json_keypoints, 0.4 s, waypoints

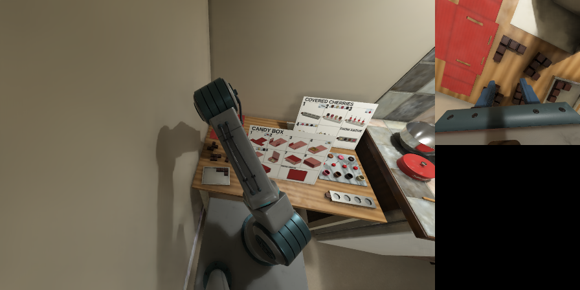R 545 187 95, 2 -6 -100, -90 -44 0, 48. Base. Head 8 54. Camera -4 160 815, 58 8 -81, 14 -99 0
{"arm": {"points": [541.8, 193.7, 214.9, 575.4, 201.7, 95.0, 514.2, 171.7, 95.2]}, "base": [0.0, 0.0, 0.000], "head": [0.140, 0.942]}

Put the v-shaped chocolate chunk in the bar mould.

{"arm": {"points": [580.2, 165.3, 182.5, 612.0, 156.8, 62.8, 548.3, 156.6, 62.9]}}
